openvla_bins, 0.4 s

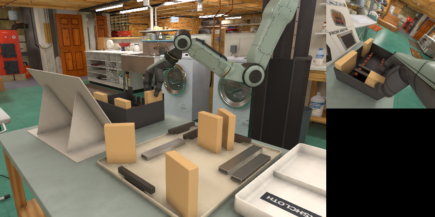R -44 -72 1072, -11 99 14, -68 -17 71, 19, tips 20 37 148, 31 75 150, 8 75 150, -14 51 67. Base. Camera 370, -2 -96 -28

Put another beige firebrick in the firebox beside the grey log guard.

129 141 131 133 126 132 9 128 128 128 128 128 128 128 128 128 128 128 128 128 128 128
